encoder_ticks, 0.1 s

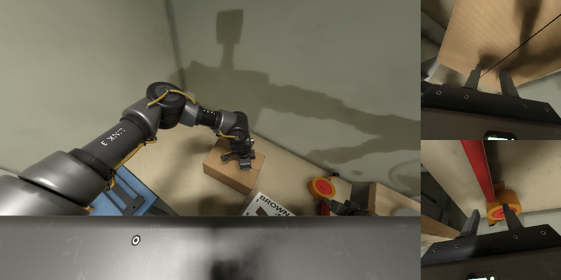R joints 34 85 -123 114 38 -40 -83, 240 -572 81, 50 -25 -83, 45 89 0, 50. L joints 80 -16 -114 79 -49 -6 92, 407 -177 149, -1 -31 -95, 100 -4 0, 40. Torso joints 899. Base. Head 0 56. Camera 121 0 783, 56 0 -83, 0 -100 0
2430,3013,654,3347,2478,1594,1106,50,2960,1864,752,2946,1488,1975,3093,40,899,0,0,2048,2049,2685

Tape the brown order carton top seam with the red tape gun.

2408,2978,647,3314,2509,1591,1113,50,2955,1861,749,2939,1488,1976,3091,40,899,0,0,2048,2050,2686
